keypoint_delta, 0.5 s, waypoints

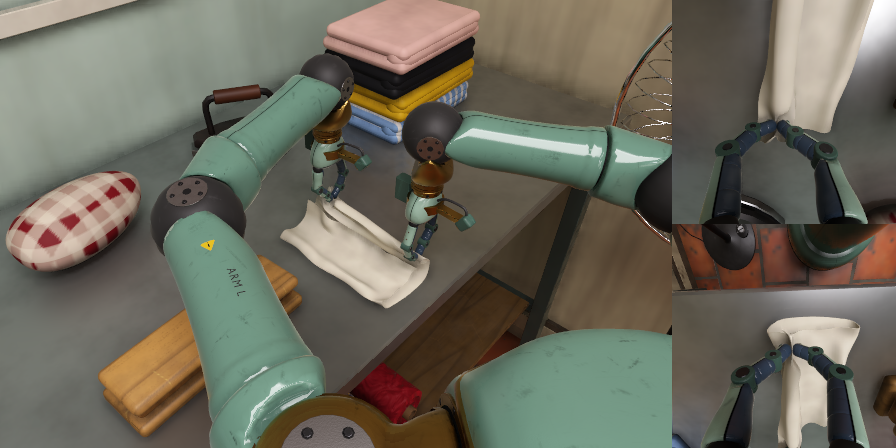R 103 483 513, 0 100 0, -68 0 -74, 0, tips 0 1 96, 0 11 96. L -14 472 612, 0 100 0, -67 0 -74, 0, tips 0 0 96, 0 -11 96. Camera 531, -1 65 76, 100 1 0

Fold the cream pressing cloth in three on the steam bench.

R490528490t500512492i500480490 L495538496498500500498500500t500488493i500520490
